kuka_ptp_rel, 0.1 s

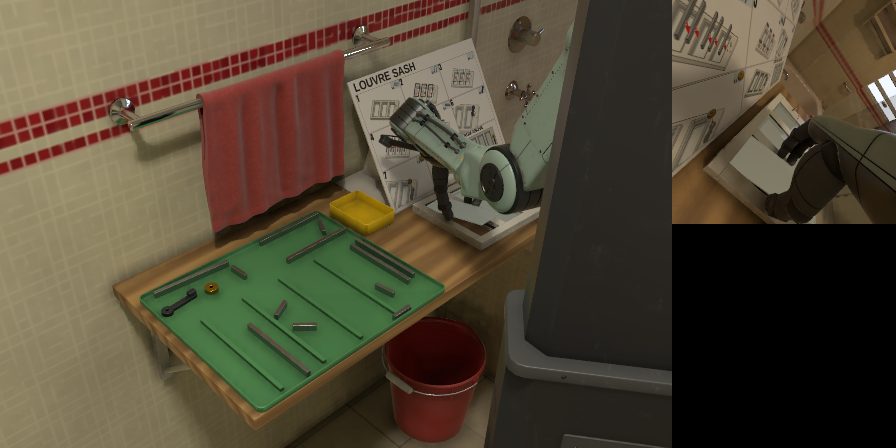R joints -32 22 65 -41 -86 69, 604 175 42, -12 -20 -97, 78 -62 3, 55, tips 19 18 149, 31 92 150, 8 92 150, -13 51 67. Torso joints 760. Base. Camera -695 205 832, 82 15 -55, 18 -98 0

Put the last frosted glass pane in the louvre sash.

GRIP(56.5)
